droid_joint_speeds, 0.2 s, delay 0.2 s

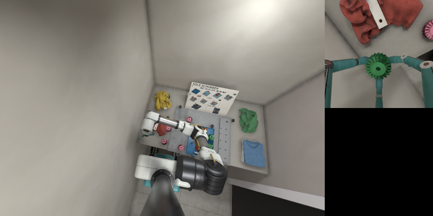R joints 39 5 -78 103 -140 96 63, 260 187 898, 2 14 -99, -93 -37 -7, 47, tips 0 -30 198, 26 15 199, -25 16 199. Torso joints 530. Base. Camera 33 7 2031, 40 7 -92, 16 -99 0

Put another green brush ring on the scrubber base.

[-0.06, 0.48, 0.11, 0.46, 0.05, 0.08, 0.51, 0.82, 0.000, 0.000, 0.000, 0.000, 0.000, 0.000, 0.000, 0.000, 0.000, -0.001, 0.000, 0.000, 0.00]
